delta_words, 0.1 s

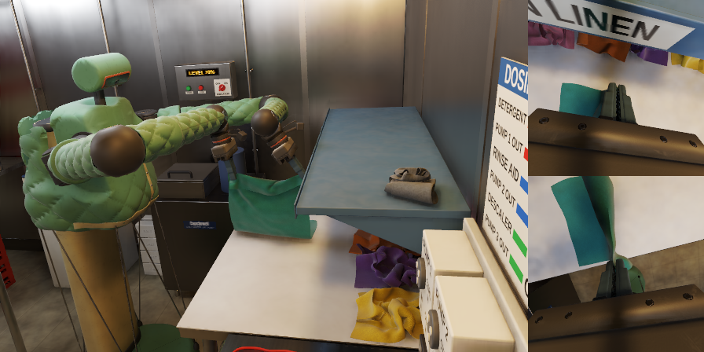R -142 498 1386, 21 98 -6, -25 0 -97, 3. L 90 485 1322, 54 83 -13, -25 0 -97, 3. Base. Camera 1646, -3 34 94, 100 8 0

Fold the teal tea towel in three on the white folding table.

R left 4 down 22 near 24 tipaway 0 open 2 L left 5 down 24 near 24 cw 1 tipleft 1 open 3 B500500500
